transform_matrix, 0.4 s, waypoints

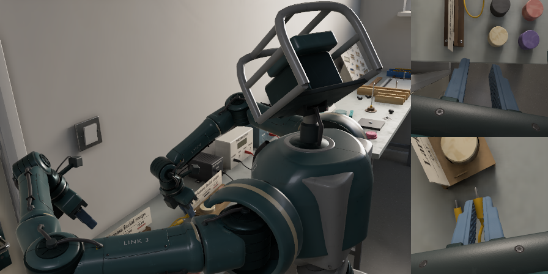R 454 -110 909, -6 -42 -91, -99 14 0, 11. L 502 229 1056, -8 -48 -87, -99 17 0, 28. Base. Camera -245 727 1604, 55 -75 -37, -81 -58 -4
right matrix: -0.128 -0.990 -0.057 0.454 -0.897 0.140 -0.419 -0.110 0.423 -0.003 -0.906 0.909; gripper: 0.011
left matrix: -0.145 -0.986 -0.084 0.502 -0.861 0.168 -0.479 0.229 0.487 0.002 -0.874 1.056; gripper: 0.028
base: 0.000 0.000 0.000

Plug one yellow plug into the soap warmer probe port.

right matrix: -0.091 -0.995 -0.037 0.446 -0.902 0.098 -0.421 -0.125 0.423 -0.005 -0.906 0.930; gripper: 0.000
left matrix: -0.151 -0.985 -0.079 0.502 -0.868 0.170 -0.466 0.190 0.473 -0.002 -0.881 1.048
